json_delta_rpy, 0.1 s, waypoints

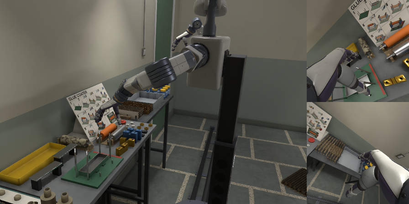R 340 -421 512, 0 0 -100, 100 0 0, 96, tips 15 -12 123, 21 106 124, 4 106 125, -13 107 122, -28 104 102. L 441 387 205, 2 2 -100, -100 -9 -2, 96, tips 15 11 123, 21 -105 124, 4 -106 125, -12 -105 122, -28 -103 103. Base. Camera -241 1412 701, 37 -88 -30, -91 -40 4

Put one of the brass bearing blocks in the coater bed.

{"right": {"position": {"x": 0.3, "y": -1.2, "z": -0.7}}, "left": {"position": {"x": -15.3, "y": -27.2, "z": 1.9}, "rotation": {"roll": -4.6, "pitch": -2.7, "yaw": 15.8}, "thumb": {"thumb_x": 0.1, "thumb_y": 0.1, "thumb_z": 0.2}, "index": {"index_x": -0.1, "index_y": 0.1, "index_z": 0.0}, "middle": {"middle_x": 0.0, "middle_y": -0.2, "middle_z": 0.0}, "ring": {"ring_x": 0.1, "ring_y": -0.1, "ring_z": 0.0}, "little": {"little_x": -0.1, "little_y": -1.0, "little_z": 0.0}}, "base": {"forward": 0.0, "left": 0.7, "turn_left": 0.0}}
